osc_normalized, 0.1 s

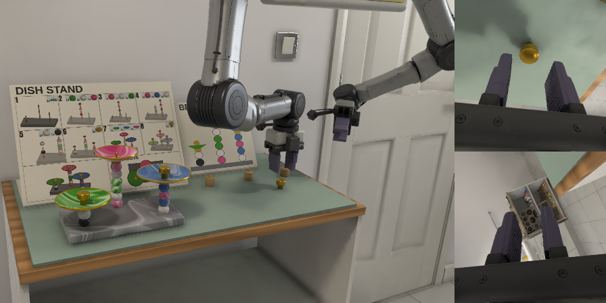R 128 -188 970, -64 63 -44, 31 -31 -90, 26. L 112 20 896, 0 0 -100, 0 -100 0, 42. Base. Camera -898 745 1304, 84 -46 -29, -46 -88 5

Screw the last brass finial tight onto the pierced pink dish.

[0.000, 0.000, 0.000, 0.000, 0.000, 0.000, 0.46, -0.002, 0.001, -0.017, 0.000, 0.000, 0.000, 0.11, 0.000, 0.000, 0.000]
